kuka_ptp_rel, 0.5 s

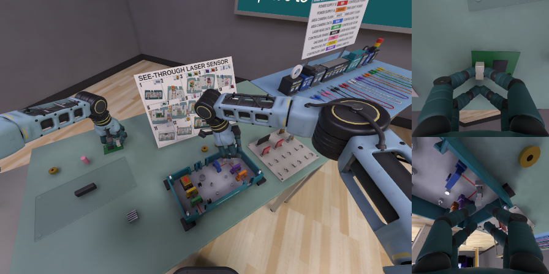R joints 92 10 -104 73 88 -102 77, 496 -102 75, -8 -43 -90, 97 -25 3, 14, tips 18 -14 131, 19 15 132, -19 14 131, -19 -14 131. L joints 91 47 -112 63 92 -63 -45, 608 392 21, 18 9 -98, -46 89 0, 8, tips 18 11 130, 19 -13 130, -19 -6 128, -19 5 128. Torso joints 698. Base. Head 0 47. Camera 134 2 548, 68 0 -73, 0 -100 0

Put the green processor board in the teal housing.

R: PTP_REL {A1 0.01, A2 0.06, A3 0.01, A4 0.11, A5 0.00, A6 0.00, A7 0.05}
R: GRIP(13.9)
L: PTP_REL {A1 0.44, A2 0.24, A3 0.18, A4 0.36, A5 -0.09, A6 -0.52, A7 0.06}
L: GRIP(0.0)
L: SET_thumb({thumb_x 0.0, thumb_y 6.4, thumb_z 3.7})
L: SET_index({index_x 0.0, index_y -10.4, index_z 5.9})
L: SET_middle({middle_x 0.0, middle_y -9.4, middle_z 5.8})
L: SET_ring({ring_x 0.0, ring_y 10.3, ring_z 5.8})
